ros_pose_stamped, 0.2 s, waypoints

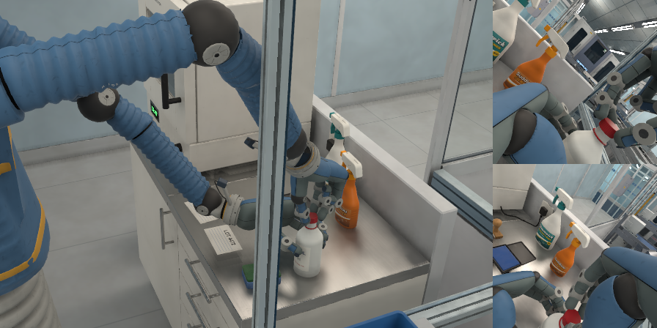R 832 -144 192, 0 0 -100, 94 35 0, 22, tips 27 51 197, 42 101 199, 11 97 198, -18 69 90. L 835 -137 92, 21 -95 -21, -98 -22 -1, 63, tips 27 -27 198, 37 -116 200, 7 -116 199, -22 -115 194. Camera 110 -1296 1143, 36 78 -51, 91 -41 2
right_pose: {position: {x: 0.8319, y: -0.1440, z: 0.1915}, orientation: {x: -0.569, y: -0.822, z: 0.001, w: 0.001}}
right_gripper: {position: 0.0220}
right_thumb: {thumb_x: 0.0272, thumb_y: 0.0510, thumb_z: 0.1973}
right_index: {index_x: 0.0416, index_y: 0.1008, index_z: 0.1994}
right_middle: {middle_x: 0.0107, middle_y: 0.0970, middle_z: 0.1977}
right_ring: {ring_x: -0.0185, ring_y: 0.0685, ring_z: 0.0899}
left_pose: {position: {x: 0.8349, y: -0.1366, z: 0.0921}, orientation: {x: 0.605, y: -0.488, z: 0.492, w: 0.392}}
left_gripper: {position: 0.0631}
left_thumb: {thumb_x: 0.0267, thumb_y: -0.0271, thumb_z: 0.1977}
left_index: {index_x: 0.0369, index_y: -0.1162, index_z: 0.1998}
left_middle: {middle_x: 0.0068, middle_y: -0.1160, middle_z: 0.1993}
left_ring: {ring_x: -0.0220, ring_y: -0.1148, ring_z: 0.1939}

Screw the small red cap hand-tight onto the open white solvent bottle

right_pose: {position: {x: 0.8321, y: -0.1442, z: 0.1966}, orientation: {x: -0.569, y: -0.822, z: 0.000, w: 0.000}}
right_gripper: {position: 0.0067}
right_thumb: {thumb_x: 0.0298, thumb_y: 0.0702, thumb_z: 0.1922}
right_index: {index_x: 0.0396, index_y: 0.0880, index_z: 0.1954}
right_middle: {middle_x: 0.0105, middle_y: 0.0893, middle_z: 0.1948}
right_ring: {ring_x: -0.0184, ring_y: 0.0685, ring_z: 0.0898}
left_pose: {position: {x: 0.8352, y: -0.1367, z: 0.0922}, orientation: {x: 0.605, y: -0.487, z: 0.492, w: 0.394}}
left_gripper: {position: 0.0481}
left_thumb: {thumb_x: 0.0280, thumb_y: -0.0579, thumb_z: 0.1918}
left_index: {index_x: 0.0368, index_y: -0.0984, index_z: 0.1964}
left_middle: {middle_x: 0.0070, middle_y: -0.1066, middle_z: 0.1970}
left_ring: {ring_x: -0.0218, ring_y: -0.1099, ring_z: 0.1930}
